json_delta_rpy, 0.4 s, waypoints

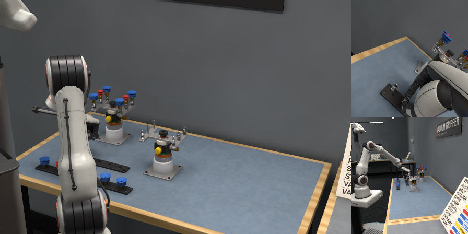R 360 542 34, 0 0 -100, 84 54 0, 0, tips 22 51 176, 23 82 178, 9 62 99, -14 58 88, -30 57 79. Camera -455 -955 917, 60 69 -41, 76 -65 1

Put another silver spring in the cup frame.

{"arm": {"position": {"x": 25.2, "y": -37.4, "z": 135.5}, "thumb": {"thumb_x": 0.1, "thumb_y": 2.0, "thumb_z": -0.6}, "index": {"index_x": -0.1, "index_y": -1.1, "index_z": -1.1}, "middle": {"middle_x": -0.1, "middle_y": -0.2, "middle_z": -0.1}, "ring": {"ring_x": 0.0, "ring_y": 0.2, "ring_z": 0.3}, "little": {"little_x": 0.1, "little_y": 0.0, "little_z": 0.3}}}
